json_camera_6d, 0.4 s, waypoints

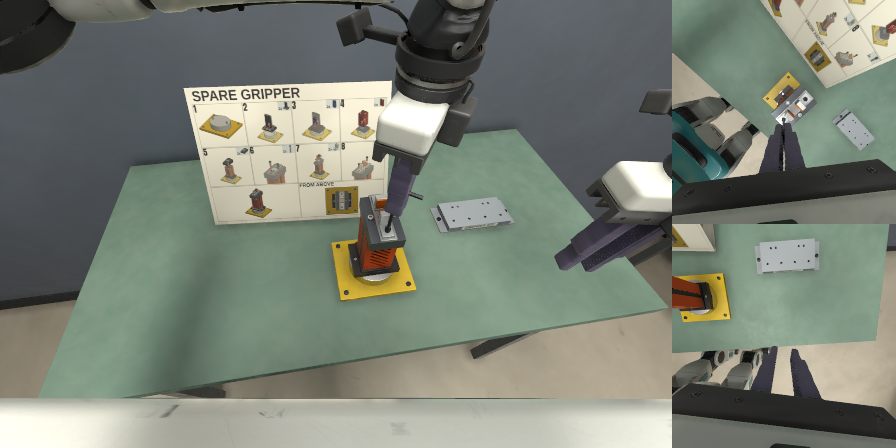R 349 52 401, 0 58 82, 100 5 -4, 24. L 84 -30 388, 0 58 81, 47 -72 51, 4. Base. Head 0 54. Camera 1360, 0 -58 -81
{"right": {"position": [0.349, 0.052, 0.401], "rotation": [0.063, -0.814, 0.577, 0.998, 0.052, -0.037], "gripper": 0.024}, "left": {"position": [0.084, -0.030, 0.388], "rotation": [-0.882, -0.385, 0.274, 0.472, -0.718, 0.511], "gripper": 0.004}, "base": [0.000, 0.000, 0.000], "head": [0.001, 0.949]}

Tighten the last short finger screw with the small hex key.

{"right": {"position": [0.349, 0.052, 0.401], "rotation": [0.063, -0.814, 0.577, 0.998, 0.051, -0.037], "gripper": 0.024}, "left": {"position": [0.083, -0.029, 0.388], "rotation": [-0.263, -0.785, 0.561, 0.965, -0.214, 0.152], "gripper": 0.000}, "base": [0.000, 0.000, 0.000], "head": [0.002, 0.947]}
